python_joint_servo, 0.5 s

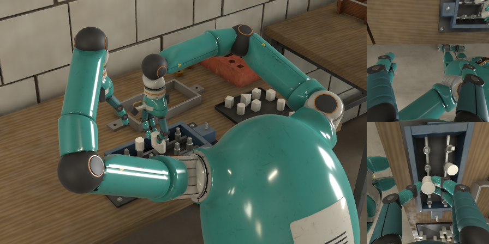R joints 134 24 -77 91 -70 89 -87, 376 125 987, 0 -1 -100, 100 6 0, 17, tips 0 -19 145, 12 15 147, -12 16 146. L joints 79 132 -10 114 -37 116 -53, 244 366 1185, 0 0 -100, 0 -100 0, 126, tips 0 75 145, 12 -74 147, -12 -74 147. Torso joints 401. Base. Camera -869 859 2059, 68 -45 -58, -54 -84 2
right.servo_j([2.338, 0.414, -1.348, 1.584, -1.228, 1.549, -1.527])
right.gripper.move(0.017)
right.move_thumb(0.000, -0.019, 0.145)
right.move_index(0.012, 0.015, 0.147)
right.move_middle(-0.012, 0.016, 0.146)
left.servo_j([1.381, 2.296, -0.180, 1.996, -0.642, 2.017, -0.933])
left.gripper.move(0.126)
left.move_thumb(0.000, 0.075, 0.145)
left.move_index(0.012, -0.074, 0.147)
left.move_middle(-0.012, -0.074, 0.147)
torso.move(0.401)
base.move(0.000, 0.000, 0.000)

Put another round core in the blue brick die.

right.servo_j([2.307, 0.360, -1.372, 1.552, -1.265, 1.509, -1.522])
right.gripper.move(0.002)
right.move_thumb(0.000, 0.001, 0.137)
right.move_index(0.012, -0.002, 0.140)
right.move_middle(-0.012, 0.000, 0.139)
left.servo_j([1.385, 2.293, -0.190, 2.002, -0.645, 2.011, -0.933])
torso.move(0.402)
